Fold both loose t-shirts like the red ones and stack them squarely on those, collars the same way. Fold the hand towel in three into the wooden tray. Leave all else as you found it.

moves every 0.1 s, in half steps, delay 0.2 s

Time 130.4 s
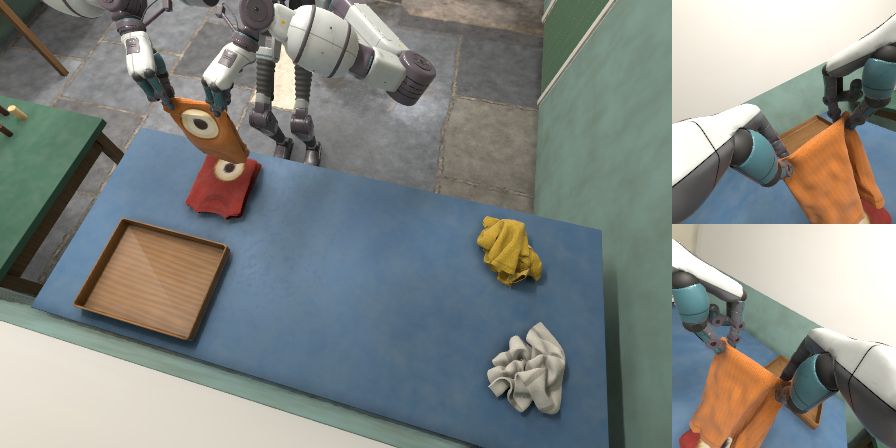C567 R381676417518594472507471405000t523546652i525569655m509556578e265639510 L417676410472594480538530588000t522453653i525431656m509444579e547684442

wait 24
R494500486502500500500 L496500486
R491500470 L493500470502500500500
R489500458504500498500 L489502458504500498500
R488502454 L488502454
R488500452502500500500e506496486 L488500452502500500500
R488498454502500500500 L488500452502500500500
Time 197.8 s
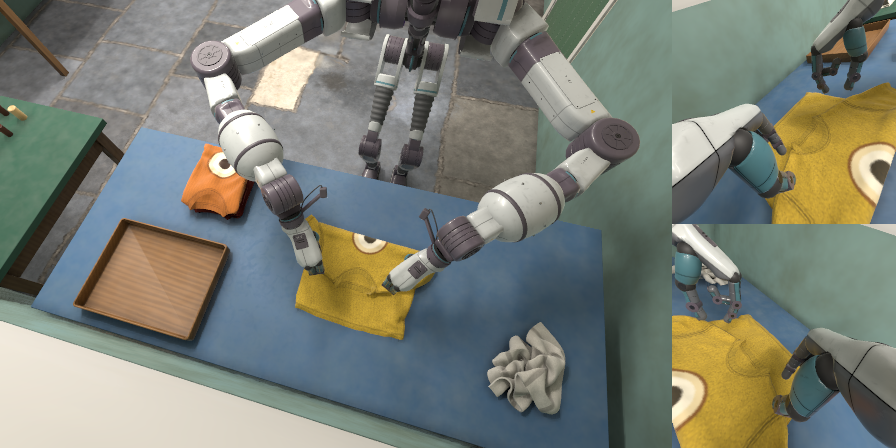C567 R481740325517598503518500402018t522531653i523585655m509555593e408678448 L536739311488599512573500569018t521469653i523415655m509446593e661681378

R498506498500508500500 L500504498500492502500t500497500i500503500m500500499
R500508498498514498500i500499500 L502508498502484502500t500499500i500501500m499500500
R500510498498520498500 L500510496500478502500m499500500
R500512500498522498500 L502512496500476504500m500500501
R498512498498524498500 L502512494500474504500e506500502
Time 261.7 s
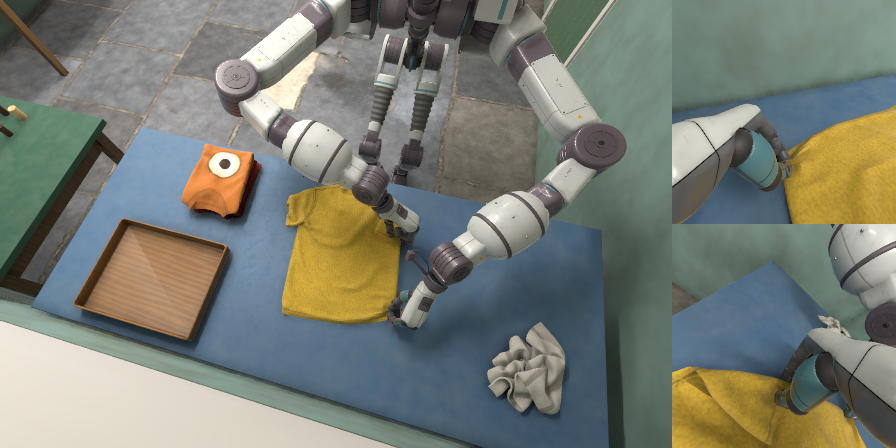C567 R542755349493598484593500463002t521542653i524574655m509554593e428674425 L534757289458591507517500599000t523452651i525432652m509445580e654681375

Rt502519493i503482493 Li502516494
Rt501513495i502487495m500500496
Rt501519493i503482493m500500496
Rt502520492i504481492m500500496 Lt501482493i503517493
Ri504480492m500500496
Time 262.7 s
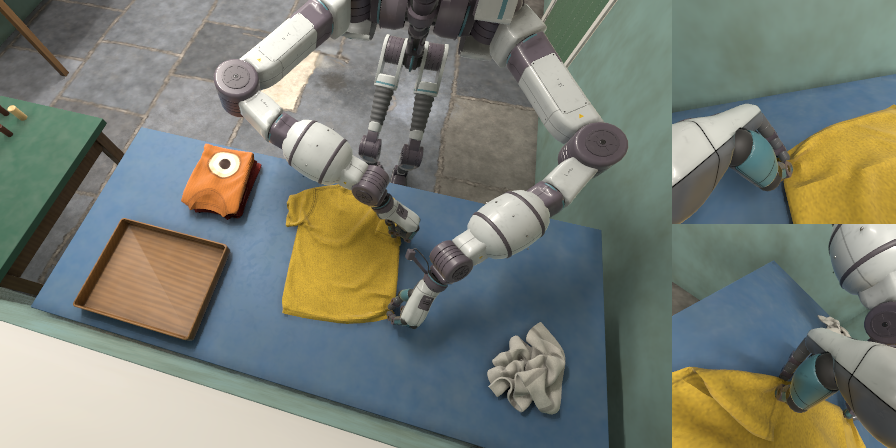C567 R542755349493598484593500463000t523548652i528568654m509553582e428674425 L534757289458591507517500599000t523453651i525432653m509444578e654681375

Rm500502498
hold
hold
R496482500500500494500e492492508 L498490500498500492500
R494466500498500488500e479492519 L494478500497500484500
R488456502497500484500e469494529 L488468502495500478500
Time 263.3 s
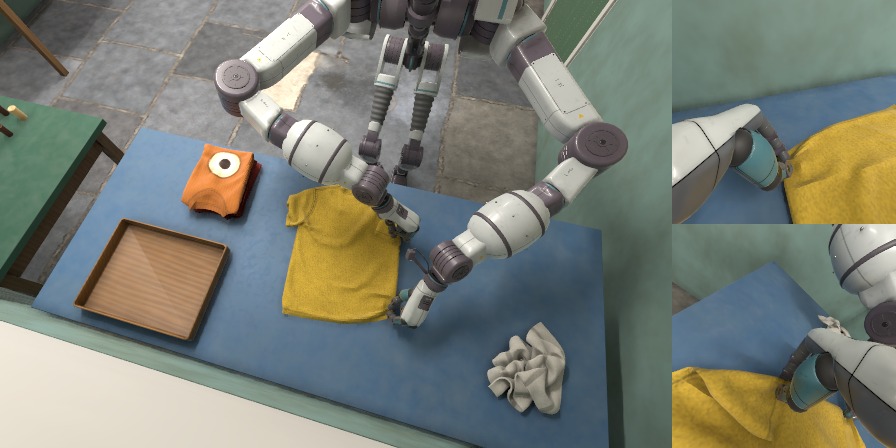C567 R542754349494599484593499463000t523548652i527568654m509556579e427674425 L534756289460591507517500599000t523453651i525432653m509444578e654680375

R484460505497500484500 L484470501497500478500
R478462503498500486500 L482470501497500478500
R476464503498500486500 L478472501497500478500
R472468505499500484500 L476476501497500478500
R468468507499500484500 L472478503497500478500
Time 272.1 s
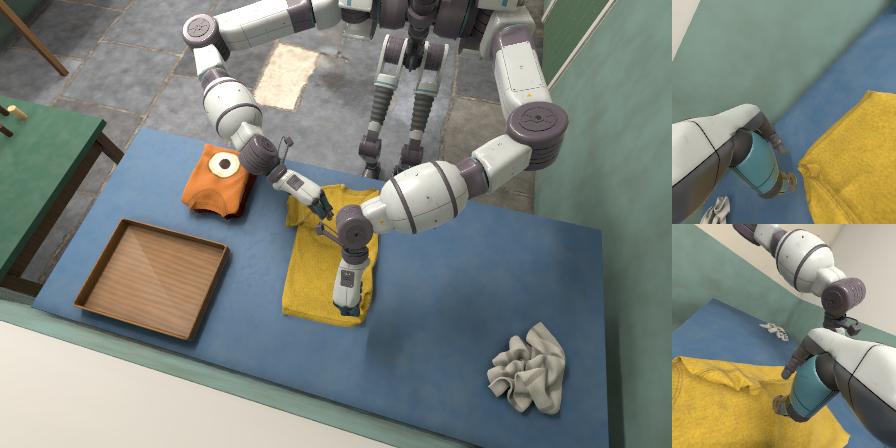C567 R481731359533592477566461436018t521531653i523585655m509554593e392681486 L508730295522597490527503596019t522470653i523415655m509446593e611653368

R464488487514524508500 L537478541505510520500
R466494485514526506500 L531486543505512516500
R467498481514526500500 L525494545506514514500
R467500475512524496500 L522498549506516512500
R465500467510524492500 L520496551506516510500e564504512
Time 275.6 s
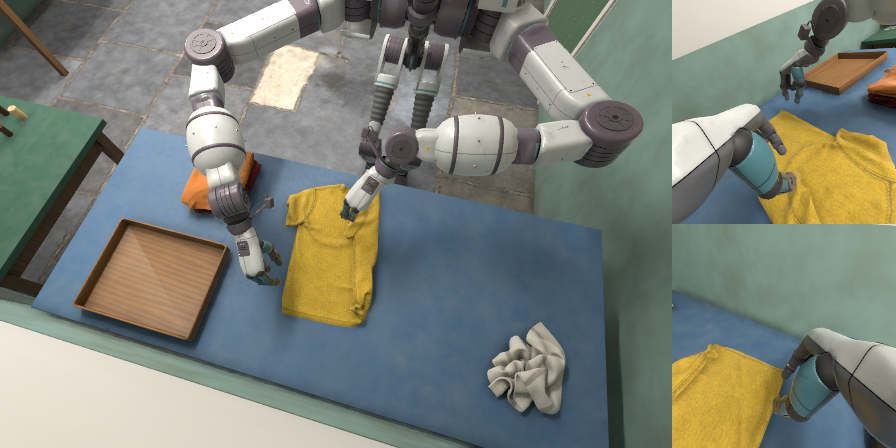C567 R450737314539592493492496400018t521531653i523585655m509554593e404677454 L501726361480598505551507586019t522470653i523415655m509446593e638661370

R503522478502502500500 L429516534502486500500e410514485
R503522478502502498500 L431518532502486500500e412516489
R503524478 L433524530502486500500e410516493
R503520478 L433526528500484500500t500499500e408516497
R503522480502502500500 L437538528502484498500e412524499
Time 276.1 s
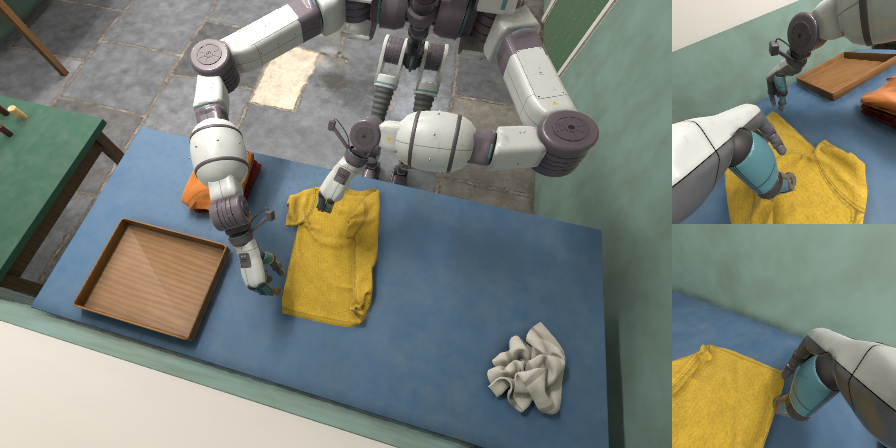C567 R451743308540591494491498400017t521532653i523584655m509554593e408680448 L483730369479598504540505592019t522470653i523415655m509446593e615663367

R501518480 L439542526502484498500e412528503
R503520480 L443544524502484500500e416532507
R503518480500500498500 L445544522502484500500e422532509
R503516480 L447544522502486500500e428532512
R503518482502502498500 L449544522502488500500e430532514
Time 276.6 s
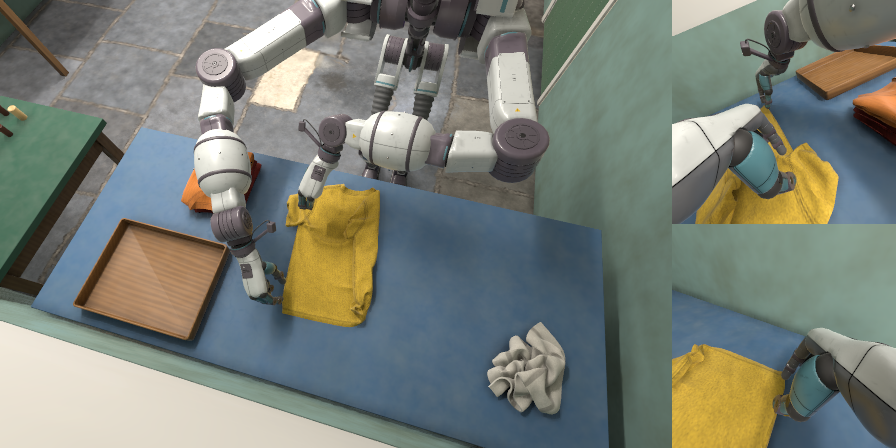C567 R451748303541591495491499400017t521532653i523584655m509554593e412683443 L467739376479598504526502596019t522469653i523415655m509446593e593670368

R503516482 L453538520500488500500e438528514
R500516486 L461532517500488500500e443524514
L476520509
R500502498 L490508504
hold
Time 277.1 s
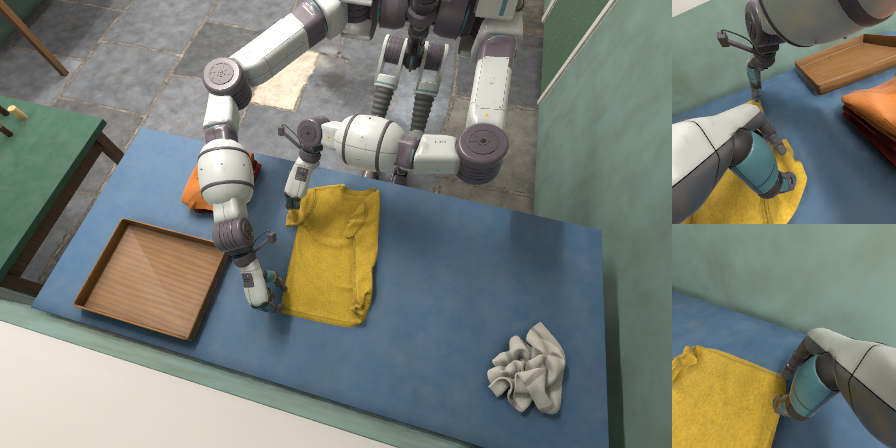C567 R452752299542591496490500400017t521532653i523584655m509554593e416685439 L455749381479598503515500599019t522469653i523415655m509446593e579677371

L502498500500500500500
R500502500 L502500500
R500506500 L500508498
R500512498 L500514498
R502514498 L502518498
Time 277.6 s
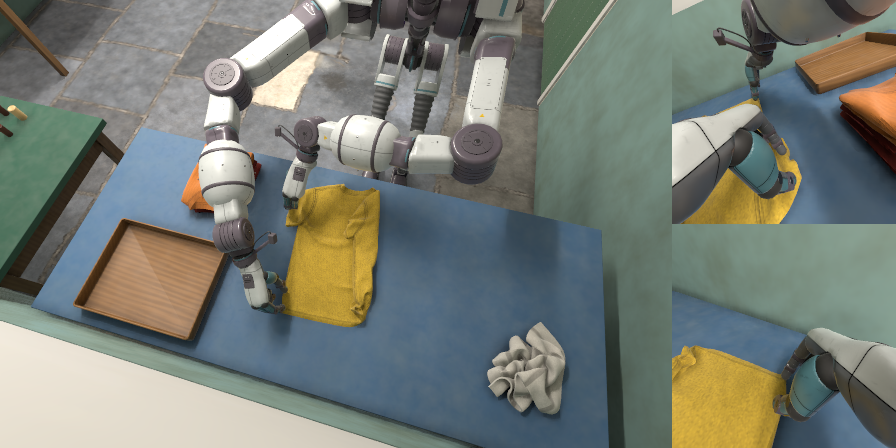C567 R452752299542591496490500400017t521532653i523584655m509554593e416685439 L455749381479598503515500599019t522469653i523415655m509446593e579677371

R502514498 L502518500
R502512498 L502518500
R502514498 L502516500
R502514500 L502516500
R502514500 L502516500
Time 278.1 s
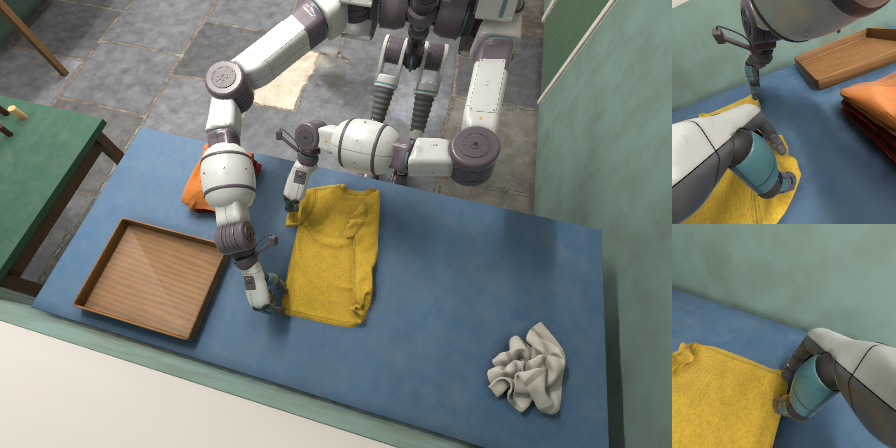C567 R453755298542591496490500400017t521532653i523584655m509554593e417687438 L455754381479598503515500599019t522469653i523415655m509446593e579680372

L500512500
Ri500499500
hold
Rt500501500 Li500501500
Ri500500499
hold
R502508502i500498500 Lt500499500i500502500
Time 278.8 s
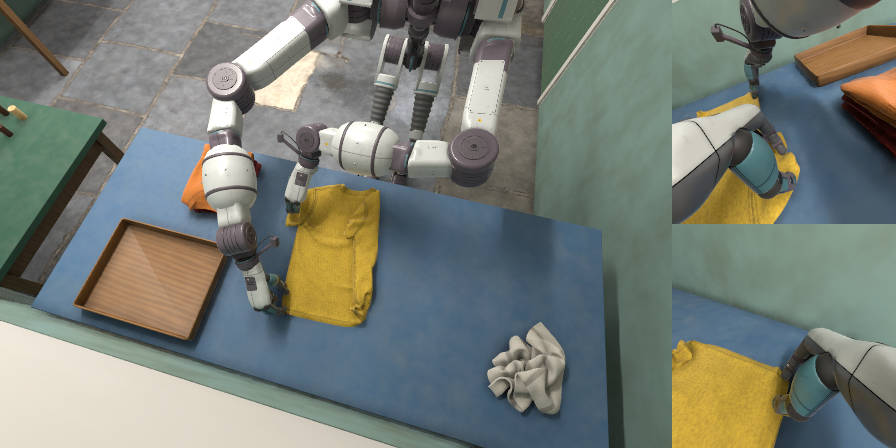C567 R453757298542591495490500400016t522533653i523583654m509554593e417688438 L455756381479598503515500599018t522469653i523415655m509446593e579682372

R502506504t500502500i500498500m500500499 Li500503499
Rt500508498i501492498m500500497 Lt500493499i501508498m500500498
R502506504t501516496i502484496m500499496 Lt501486497i502515496m500501496
Rt501522494i503479494m500499496 Lt501479494i503520494
R500504502t501518495i503484495m500500496 Lt502481494i503518494m500500496
R500502502i501491497m500500496 Lt501486496i502512496m500500496
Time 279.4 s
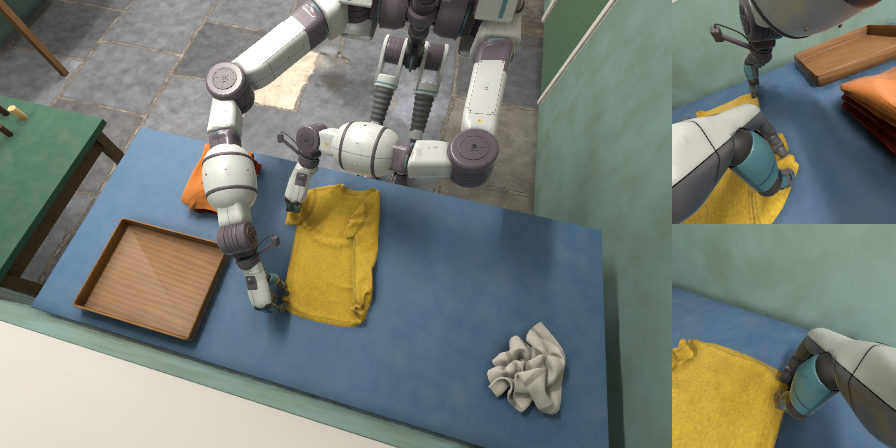C567 R453757299542591496490500400000t523546650i525568651m509554590e416688439 L455757381479598503515500599000t522457650i525429651m509447589e579682372

R500502504t500504499i500498500m500500496 Li502511497m500500496
R500502504t500501500i500500501m500500496 Lt501488497m500500496
R500502504m500500496 Lt501486496i502514496m500500496
Rt500505499i501495499m500500496 Lt501485495i502515495m500500496
R500502504t500508498i501492497m500500496 Lt501484495m500500496
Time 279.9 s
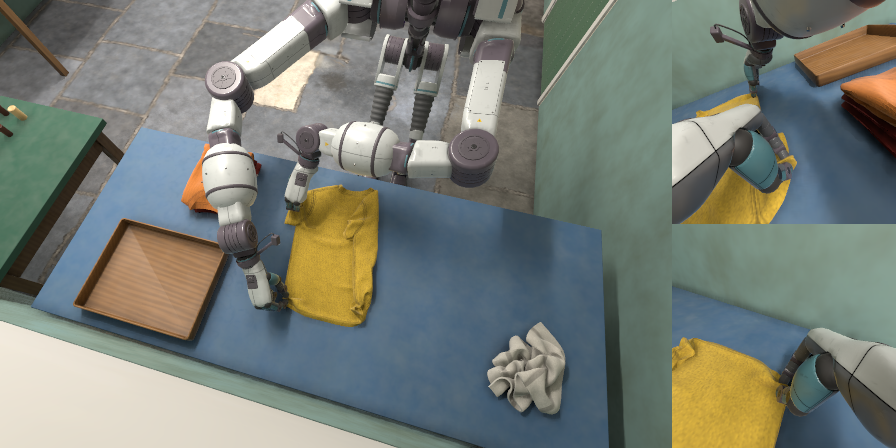C567 R453757300542591496490500400000t523548650i525569652m509554583e416688439 L455757381479598503515500599000t523454651i525431652m509446583e579682372

Rt500510497i501490496m500501497 Lt501483494i503516494m500499497
R500502504t501513496i502488495
Rt501515495i503485495m500502499 Lt501482494i503517494m500498499
R500502502t501516494i503484494 Li503517493
Rt501516494i503483493 Li503518493
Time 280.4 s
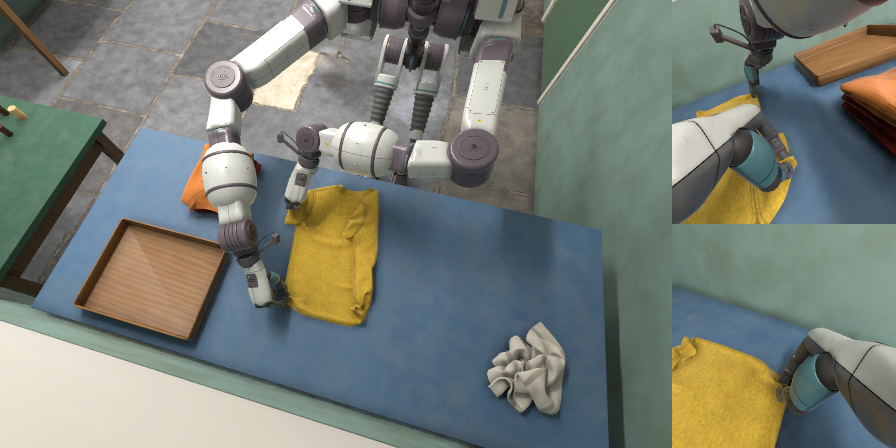C567 R453757301542591496490500401000t523549651i525569653m509555579e415688440 L455757381479598503515500599000t522454651i525432653m509445579e579682372

Rt501517494i502483493 Lt502480493
hold
hold
Ri503482493 Li502519492
hold
Rt501517494
Rt501518493i503481492
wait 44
R502492500502500508500 L504486498502500506500e512490496
R506482498503500516500 L508468498502500514500e532488491
R512474496503500522500t501516495i503484494 L514456496503500518500e548490488
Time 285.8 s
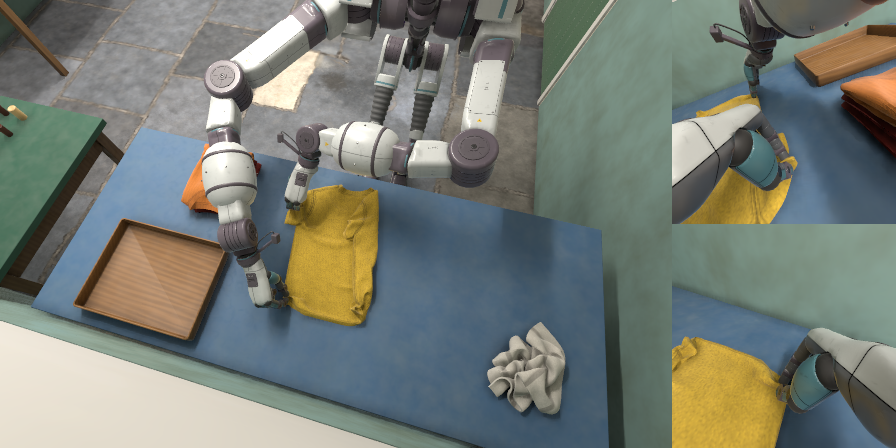C567 R453757301541591496490500401000t522549651i525568653m509556579e415687440 L455756381478598503515500599000t522454652i525432653m509444579e580681371

R516474497503500522500t501512496i502487495m500500499 L520458497503500518500e552498488
R516474495503500522500t501510497i502489497e511452480 L524460495503500518500e556498490
R516476495503500522500t501513495i503486495 L528466495503500516500e560500490
R520476493503500522500t501512496i502487496 L534466493503500518500e564502492
R524480495503500520500t500510497i501489496 L540470495503500518500e570506492
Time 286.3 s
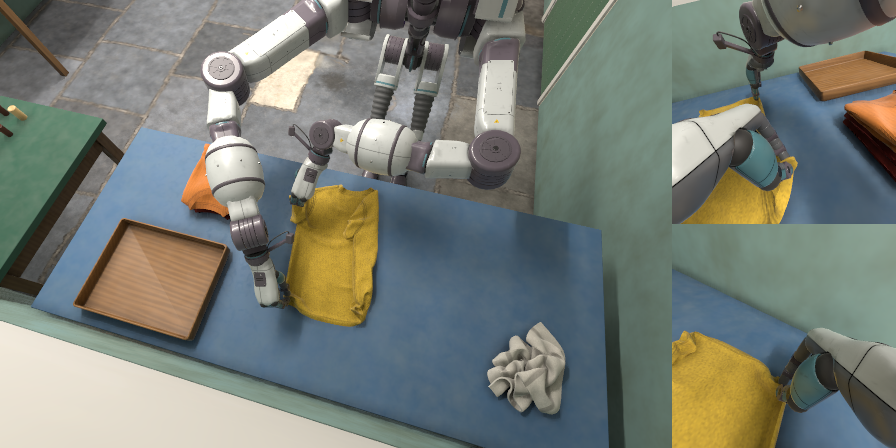C567 R456751300523597498490501401000t523549652i525568654m509556578e417676436 L460745380463593505515500599000t522454652i525432653m509444579e593680369

R526480493503500520500t500508497i501491497 L544472493503500518500e576508495
R528484493505498522500t500508498i501492498 L546476494503500516500e578510497
R530486491505500522500t500509497i501491497 L548480492503500518500e580512501
R530490491503500522500t500508498i501492498 L552486492503500518500
R532492493503500522500t500510497i501490497 L554490492503500518500
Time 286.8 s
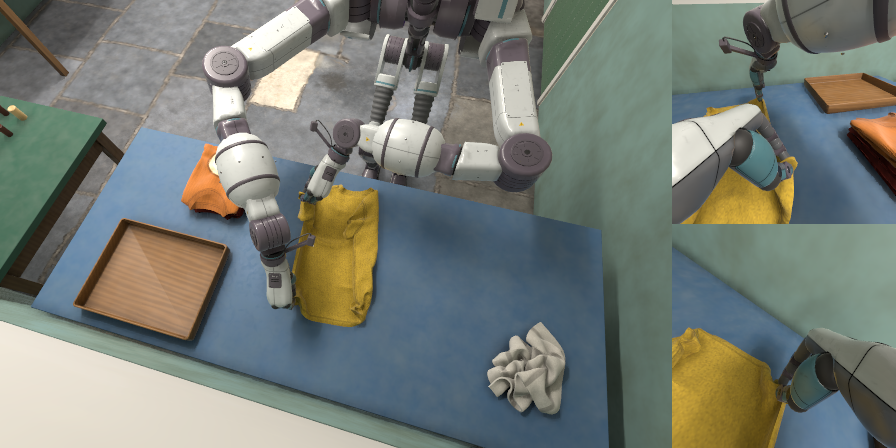C567 R461747298505600502489502401000t522548652i525568654m509556578e423668430 L470738378450586507515500599000t522454652i525432653m509444579e612682367

R532494493503500522500t500509497i501492497m500500501 L554494492503500518500
R532498491503500520500t501511497i502490497 L554498492503502518500e586522515
R532502491503500520500t500510497i501491497 L554502492503502518500e585522519
R532504491505500522500 L552508492503500518500e581528523
R532504491503500522500t501511496i502489496 L552514492503500516500e581536527
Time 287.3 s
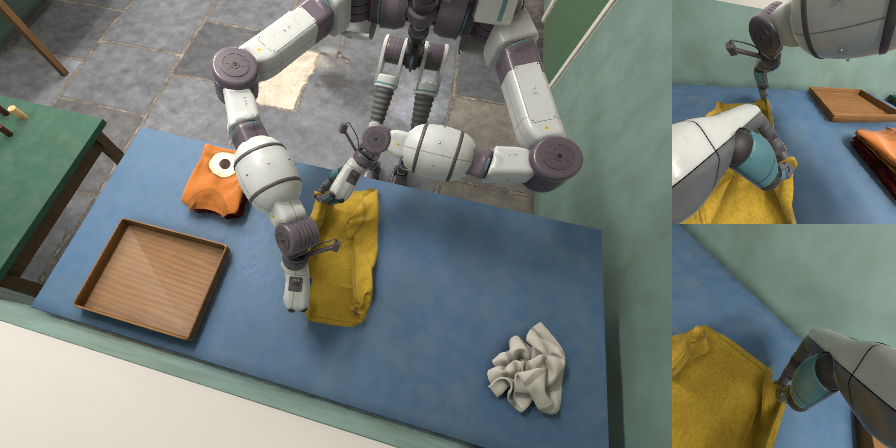C567 R468746297487599504489503401000t522548653i525568655m509556579e431664422 L484736376437577510515500599000t522454652i525432653m509444579e634687370

R532508493503498522500t501514495i503487495 L550518492503500518500e579538531
R526512495503500522500t500512496i502489496 L548522492503500518500e579538533
R526514493503500522500 L544526495503500518500
R524518493505500520500t500510497i501491497 L540530495503500518500
R522518493505500520500e549498470 L536534493503500518500
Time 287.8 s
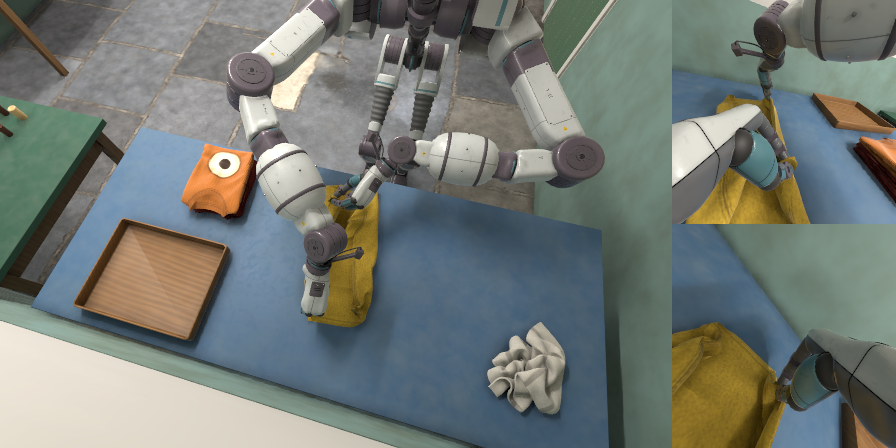C567 R475748295468595507488504401000t523548653i525567654m509556579e442661414 L496740374426566511515500599000t522454652i525432653m509444579e653697378

R518518495503500520500e545498473 L530534493503500518500
R512512498502500514500t500512496i501489496e529496485 L518522497
Rt500510497i501491497 L506510500
R498500500
hold
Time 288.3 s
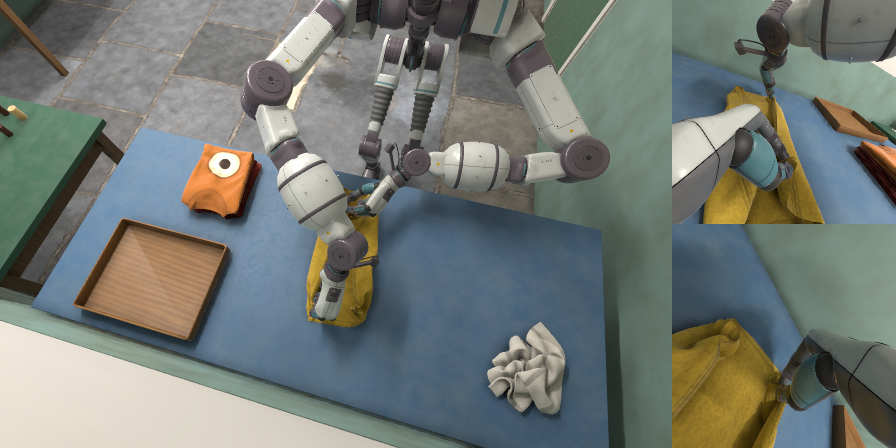C567 R478751294456589510487505401000t522548653i525568655m509556579e450661409 L502746373419558513515500599000t522454652i525432653m509444579e663705385

hold
hold
hold
hold
L500500500
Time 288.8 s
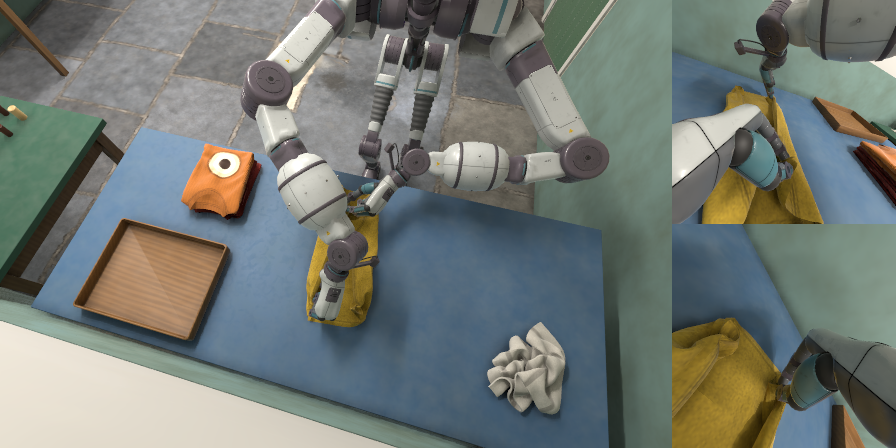C567 R478751294456589510488505401000t522548653i525568655m509556579e450661409 L502746373419558512515500599000t522454652i525432653m509444579e663706385

hold
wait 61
R504504498500500504500 L502508500500500504500
R510510498502500508500 L504516500502500508500
R514514498502500510500 L506522500502500510500
R512512498502500512500 L506520498502500510500
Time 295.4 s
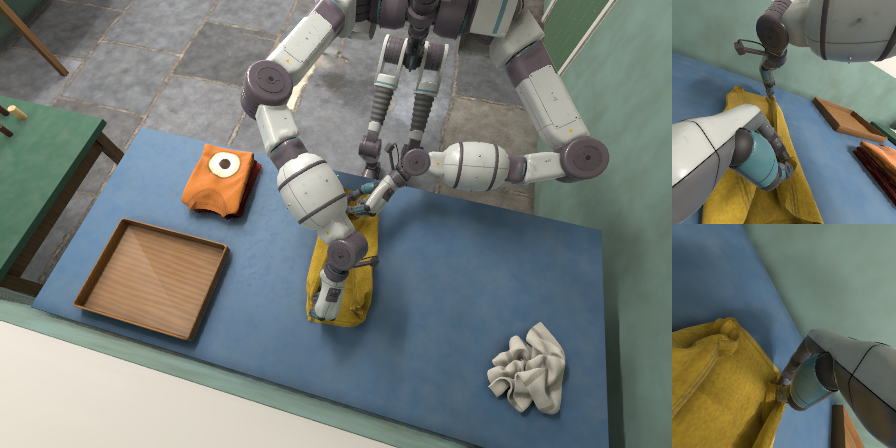C567 R479752294455589510487505401000t522548653i525568655m509556579e452662408 L501747373418557513515500599000t522454652i525432653m509444579e664708386

R508512498502500512500 L504522500502500508500e511524516
R510512496502500510500 L504520500502500508500e509522516
R510512496502500510500 L504520500502500510500e509526518
R512512498502498510500 L504520500502500510500
R508508498 L502512500
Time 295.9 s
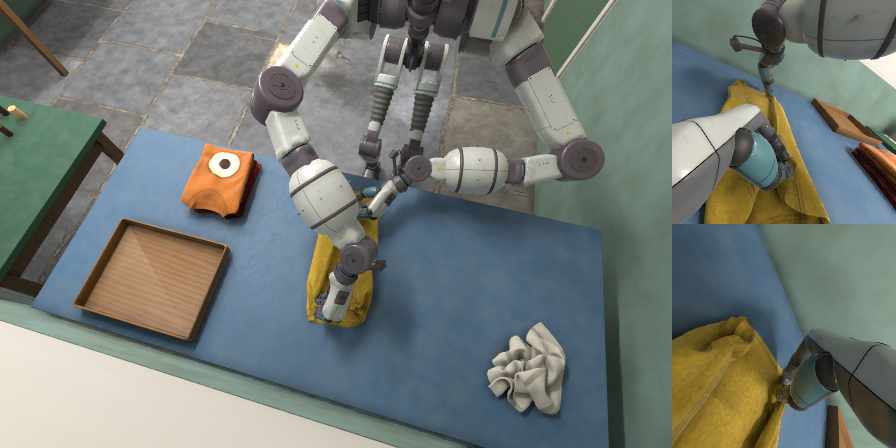C567 R481754293447584511487505401000t522548653i525568655m509556579e458663405 L503752373414550514515499599000t522454652i525432653m509444579e667714391

R500504500500500504500
R498500500i502490497
L500502500
hold
Rt500511496i501490496
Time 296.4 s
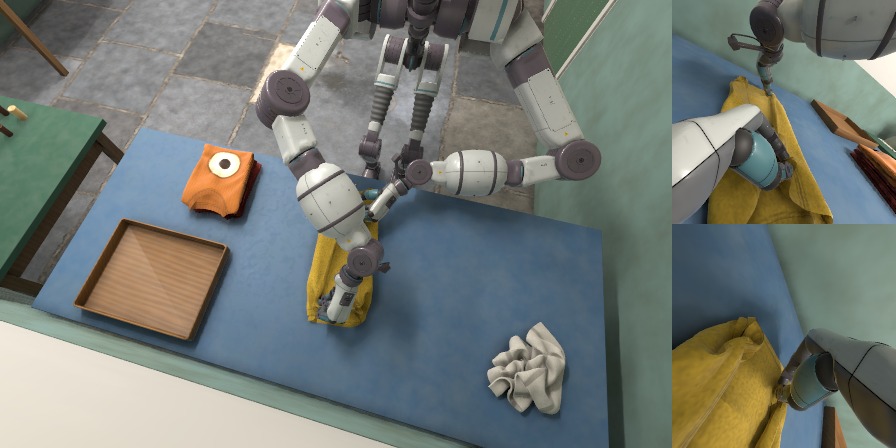C567 R482756293443582511487505401000t522548653i525568655m509556579e460664404 L503754373413547514515500599000t522454652i525432653m509444579e668717392

hold
Rt500511497 Lt502482494i503517494
R500502498t500508498i501493498m500499503 Lt501486495i502513495
R500502496t500502499i500499499m500498509 L500498500t501487496i502512496
R498502494t499494500i499506500m499500510 L502498500t500491497i501507497m500500502
R498500494t500498500i500503500m499500508 L502498500t500498500i500499500m500503505
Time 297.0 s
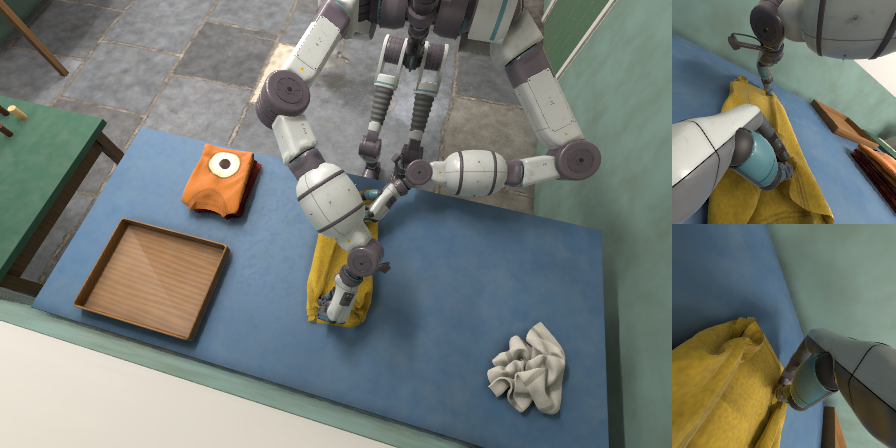C567 R482756293443582511487505401000t522548653i525568655m509555580e461664404 L503754373413547514515500599000t522454652i525432654m509444579e668717393

R498500494t500494501i499506501m500500507 L502498500t500507501i499490501m500501509
R498500494m500499504e498514500 Lt500505501i499493501m500501507
R498500494t500492500i499506500 L502498500t500509501i499490501
R498502494t500497500i500501500 Lt499503501i499497501m500500503
R500500494t500496500i500503500 L502498500t500505500i499495500
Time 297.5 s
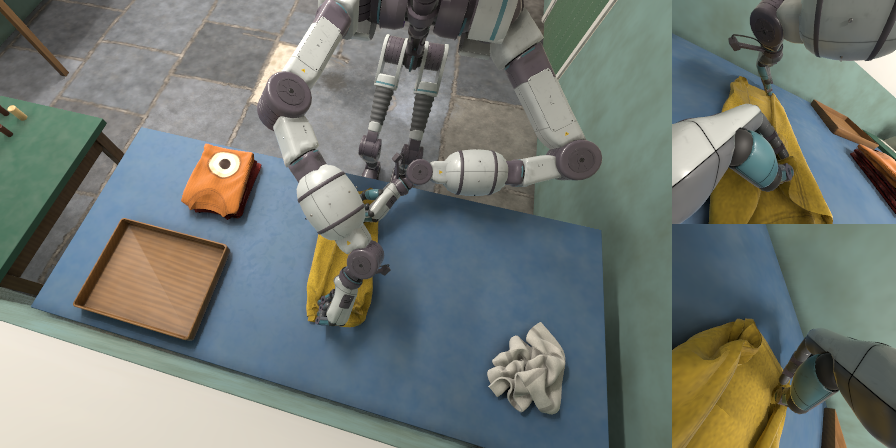C567 R482756291443582512487505401002t521542654i524574655m509554593e461666403 L503754373413547514515500599003t522459653i524425654m509446587e668717393

R500502496t500496500i499505500 L502498500t500506500i499495500m499500503
R498500496t500493500i499507500 Lt500507500i499493500m499500503
hold
Rt501497500 Lt500503500m500500502
hold
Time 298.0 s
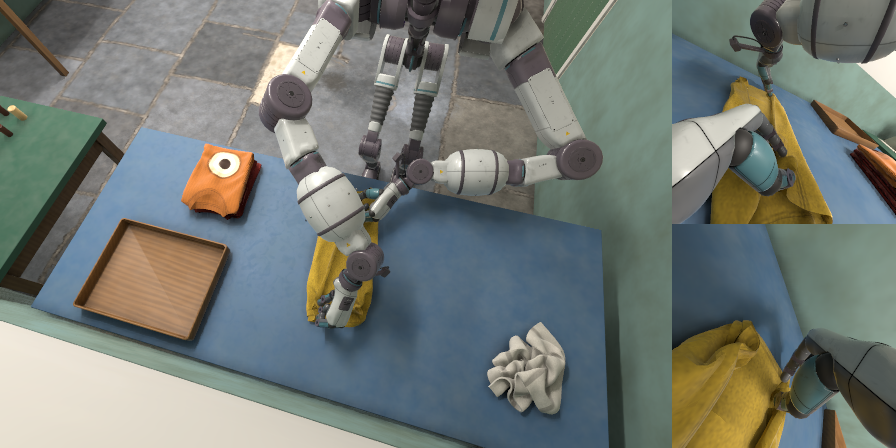C567 R482756290443582511487505401013t521534653i523581655m508554593e462667403 L504753373413547514515500599016t521468653i523416655m508446591e669716393

Rt500501500
R500496500500500498500 L504494498500500498500
R502482500498500492500 L516478497498500492500
R504466500498500486500i500501500 L528462493496500486500
R506454500497500480500 L534452493497500484500e521420481
R506454500497500478500 L536452491497502482500e523414483
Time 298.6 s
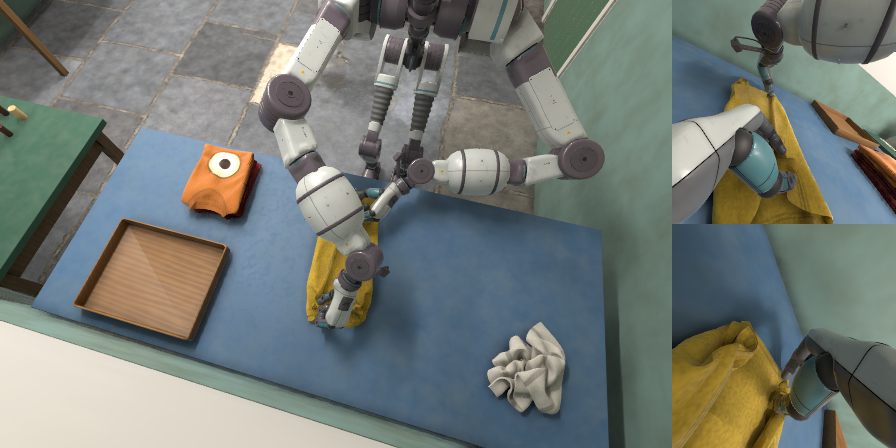C567 R482754290446584511487505401015t521533653i523583655m508554593e459665404 L506751372414550513515500599019t521469653i522415655m508446593e671711391

R500460498497498480500t500499500 L539456485497506482500
R498470500499494480500 L539462477497512482500
R494476500499488480500 L537466461497516482500
R488476504499486480500 L536466447495518482500t500499500i500501500
R484478505499484480500e451494530 L534466433495520482500e514388492
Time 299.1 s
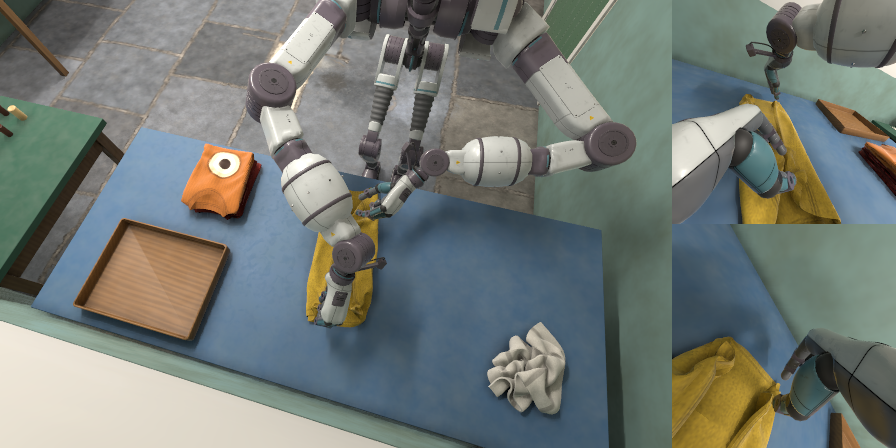C567 R483744290461592508491505400016t521532653i523583655m508554593e450662409 L516740369423562515520501598019t521469653i522414655m508446593e677690389

R480480505499484478500e451498530 L533466423495520484500e500380490
R478482505499482478500e453504532 L529468413495520484500e492390488
R476486505501484478500 L523474411495520482500e480400487
R476488505501484480500 L515480412495518482500i500501500e463400481
R478492505499486480500 L511484418495516484500e447396480
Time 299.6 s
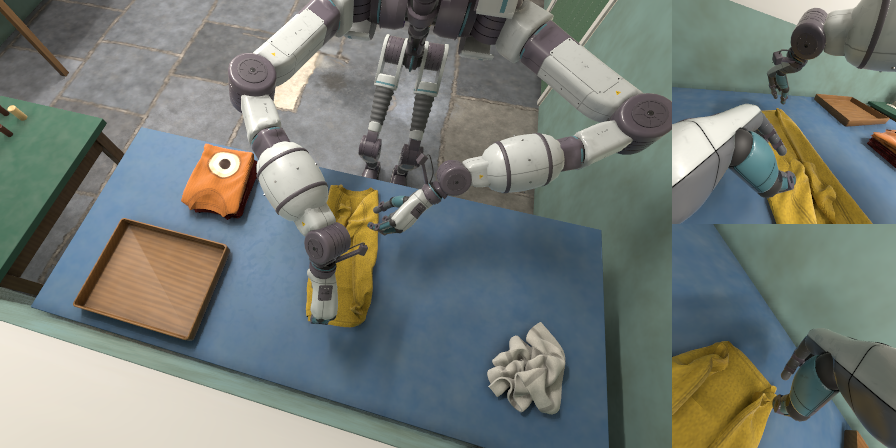C567 R480739291477597502507504400016t521532653i523583655m508554593e438662417 L524733351436573524536502593018t521469653i522415655m508446593e677664387

R476490505499486480500 L505486420493516484500e445416480
R478496507499484480500 L499494422493518484500e453470478
R478496503501482480500 L493498424491520484500
R480502503503480482500 L491508424490520486500
R480500501505480482500 L487508424488520486500
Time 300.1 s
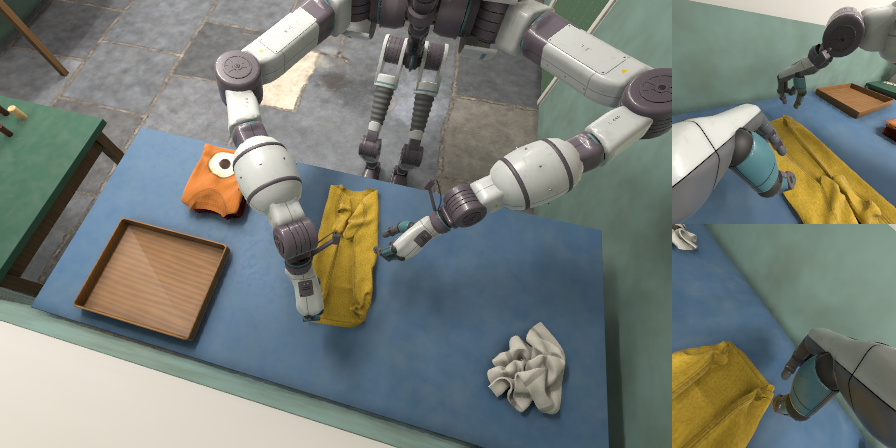C567 R475737292493600499521501402016t521532653i523583655m508554593e430667423 L526730331451582528551501586017t521469653i523416655m508446593e665651381

R480504503507480484500 L487514424488520486500
R480502503507480484500 L485512423486520488500e445536472
R482504503507480484500 L485516423486520488500e445532476
R484504503509482484500 L484516427488518490500e437530474
R484504503506482486500 L484516429488518488500
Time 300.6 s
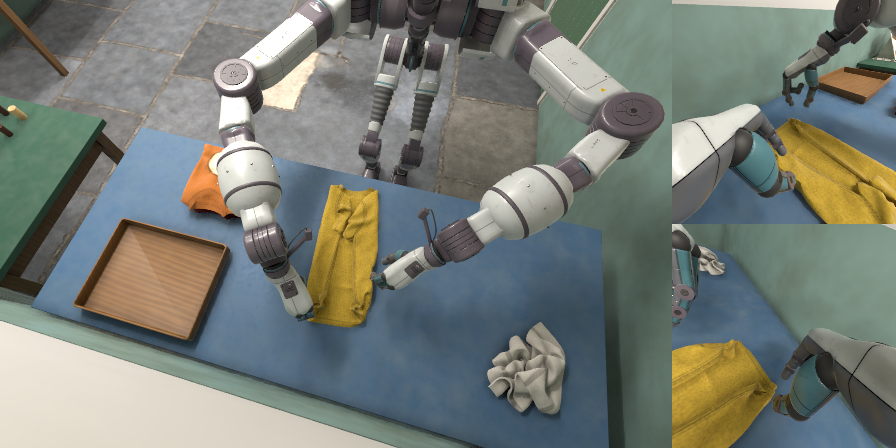C567 R471737293507600504538501408016t521532653i523583655m508554593e429676424 L523732311466590527566502575017t521469653i523416655m508446593e652661374

R486504504506482488500 L486516432488516490500
R484504503506482488500 L486514436488516490500
R486502502506484488500 L488514440490514490500
R486504502506486488500 L488510442490514490500e430512486
R490502500504490492500 L491510456492510492500
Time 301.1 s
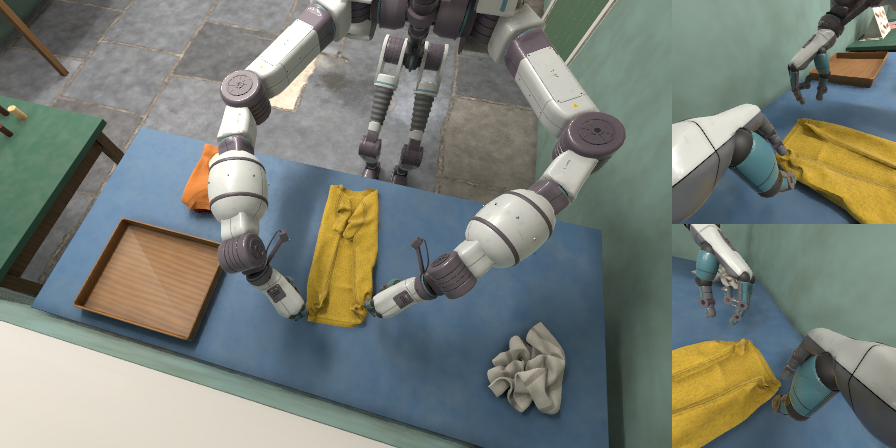C567 R467738294517598511553501415016t521532653i523583655m508554593e434681420 L520736294479595523577501564017t521469653i523416655m508446593e635669369

hold
R500500502502498500500 L500502496
L502498500498500500500
hold
hold
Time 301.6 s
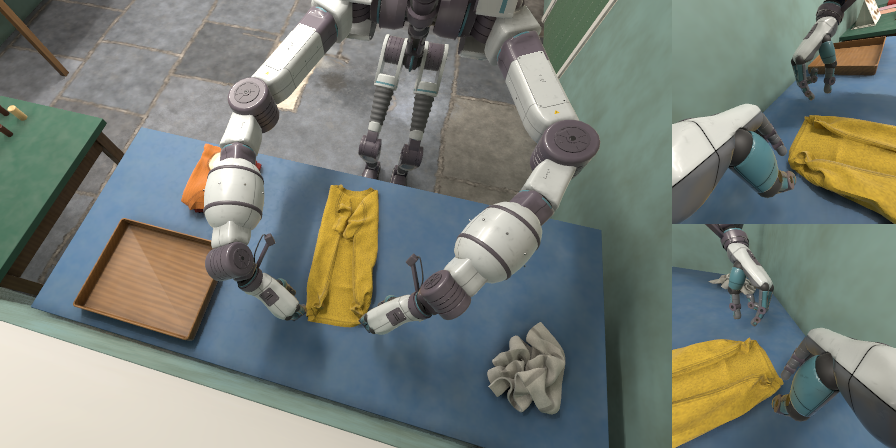C567 R465738295521597515558500418016t521532653i523583655m508554593e438682418 L519738286484597521581500559017t521469653i523416655m508446593e628670368

hold
hold
R500500500
hold
hold
R508510496 L490510500
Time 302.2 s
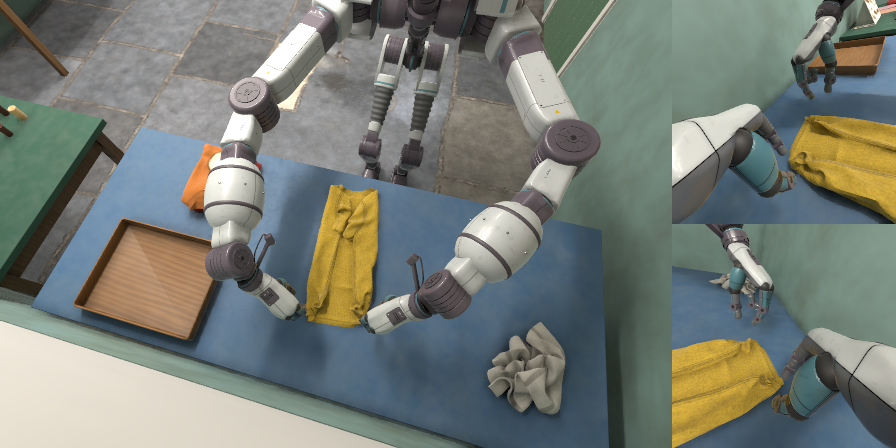C567 R465738295521597515558500418016t521532653i523583655m508554593e438682418 L519738286485597521581500559017t521469653i523416655m508446593e628670368

R518520493500502500500 L480518497
R528528489 L470526497
R530528487500504500500 L470526495500498500500
R530528487 L470528497
R526530489e514508494 L472530497
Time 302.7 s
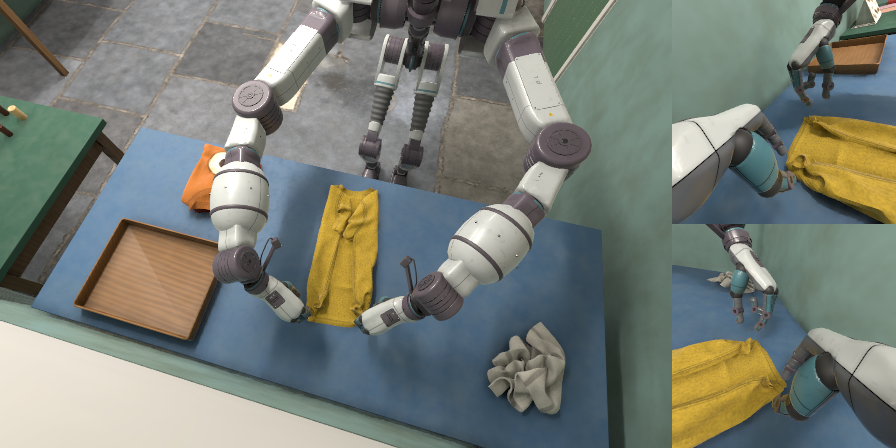C567 R470743293521597515557500418016t521532653i523583655m508554593e441685416 L514742286484597521580500559017t521469653i523416655m508446593e623673368

R520532493498502500500i499501500e508510496 L480534499500498500500
R512536496 L486536500
R506536498500502500500i500501500 L494534500
R504540500 L496538500
R502536498 L500538500e494514502
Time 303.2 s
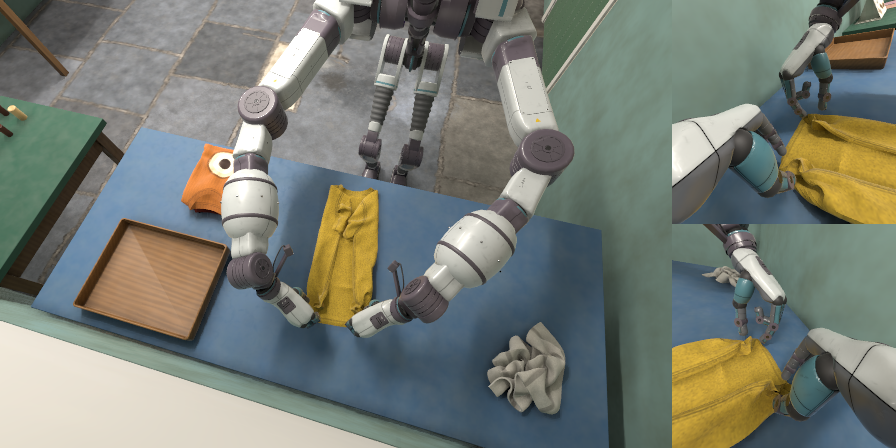C567 R474751291521597514555500417017t521532653i523584655m508554593e444688415 L509751285484596521580500560017t521469653i523416655m508446593e618678367

R500534500 L498532500
R502520500 L498516500
L500508502t500499500
Rt500499500 Li500499500
hold
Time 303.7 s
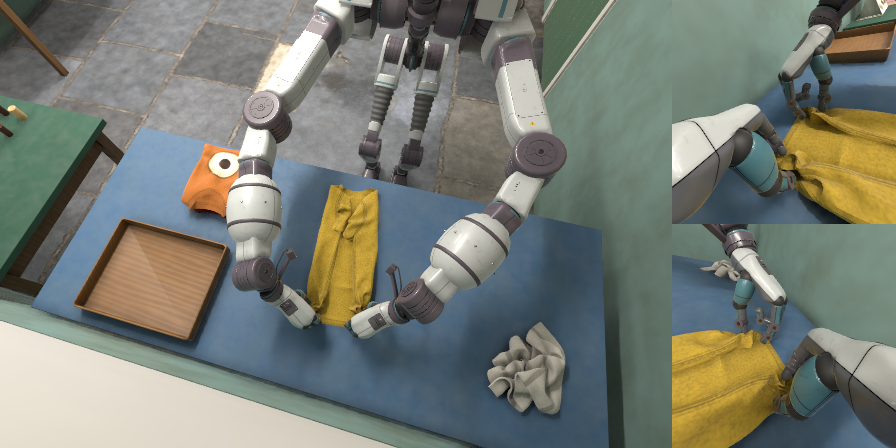C567 R475756291521597514555500416016t521532653i523584655m508554593e445691414 L509756285484597520580500561017t521468653i523417655m508446593e616681367

R500510500
Ri499501499
hold
Rt501501500i500499500 Lt500498500i500502500
Rt500503500i500496500 Lt500496499i500504499m500500499
Rt501508499i501491499m500500497 Lt501492498i501507498m500500497
Rt501513497i502486497m500499496 Lt501491498i501508498m500501496
Rt501514496i502486496 Lt500492498i501508498m500500496
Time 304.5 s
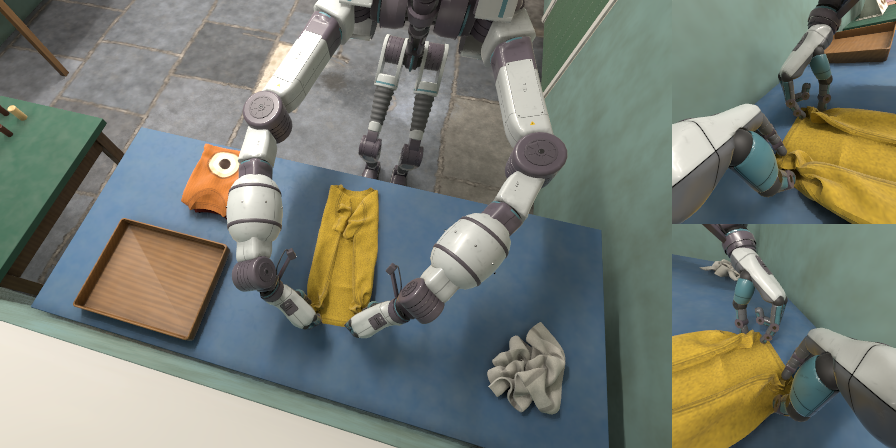C567 R475757291521597515555500416015t521533653i523583655m508554593e445691414 L509756285484597520580500561013t522466653i523418654m508446592e616681367

Ri501491498m500500496 Lt501489497i502511497m500500496
Rt500507498i501494498m500500496 Lt501485496i502514496m500500496
Rt500506499i501496499m500500496 Lt501486496i502513496m500500496
Rt500509498i501492498m500500496 Lt501488496i502511496m500500496
Rt500510498i501492498m500500496 Lt501488496i502511496m500500496
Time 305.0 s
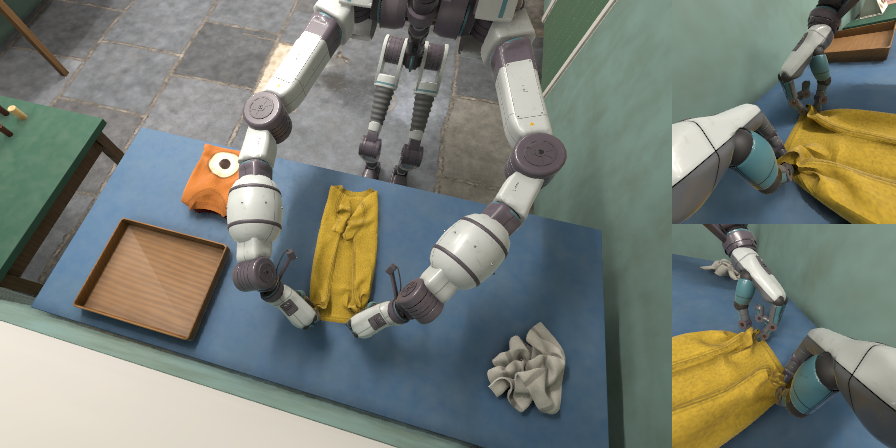C567 R475757291521597515555500416000t523546650i525569651m509554586e445692414 L509757285484597521580500561000t523453650i525431651m509446586e616681367

Rt500512496i502488496m500500496 Lt501487496i502512496m500500496
Rt500513496m500501497 Lt501486496i502513496
Rt500514495i502487495 Li502514495m500499498
Rt500515495i502486495m500501498 Lt501485495i503516495m500498498
Rt501516494i503485494m500501498 Lt501484494i503517494
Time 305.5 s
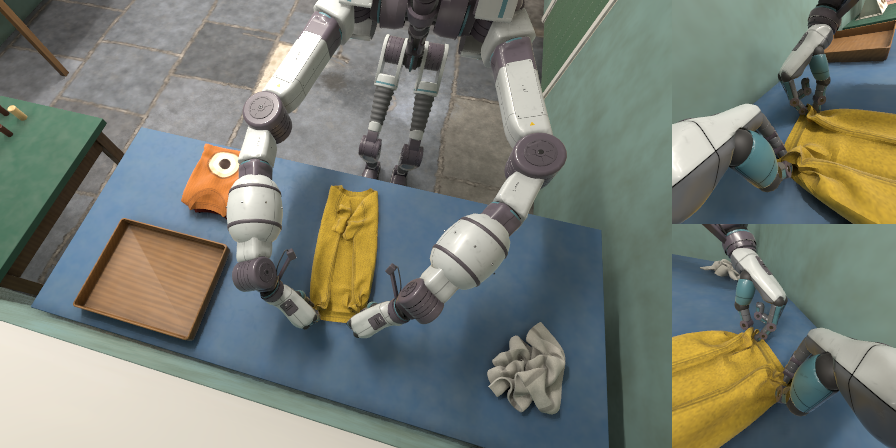C567 R475757291521597515555500416000t523547651i525568652m509554580e445692414 L509757285484597521580500561000t523452651i525431652m509446580e616681367

Rt501517494i503484494
Lt500482494i502517493
Lt501482494
Rt500518494i502483493
Lt501481493i503518493
hold
Ri503482493
Rt501518493 Li503519493
Li503519492
Rt501519493 Lt501480493
hold
Ri503481493 Li504519492
R500500500498500500500 L500500500498500500500i504520492
R500480502494500502500 L500480502494500500500
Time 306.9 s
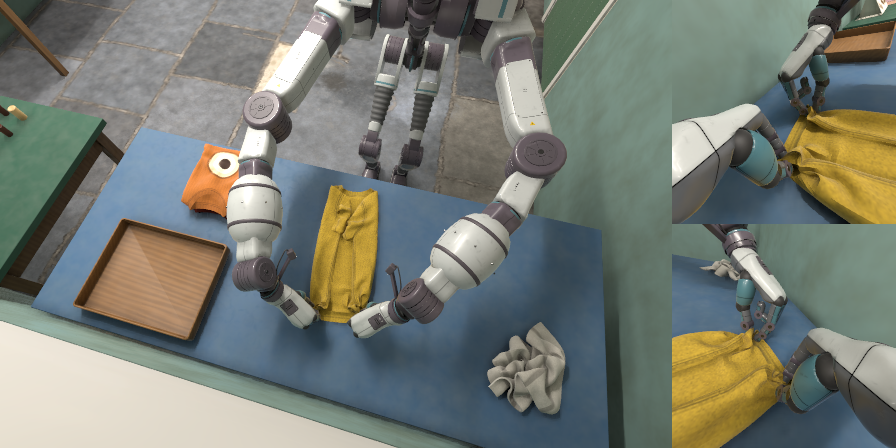C567 R475757291522597514555500416000t523548652i525568653m509555578e445692414 L509756285484597521580500561000t523452652i525432654m509444579e616681367

R500458506490500502500t501521492i503481492 L500458506490500502500t501480492
R500440512486500502500e443472534 L502440512486500504500t500479492i501520491
R503438518486500502500e443470540 L505440520486500504500
R505442524486500502500e443474540 L505440524486500502500
R505444526486500502500e445476542 L505444526488500502500
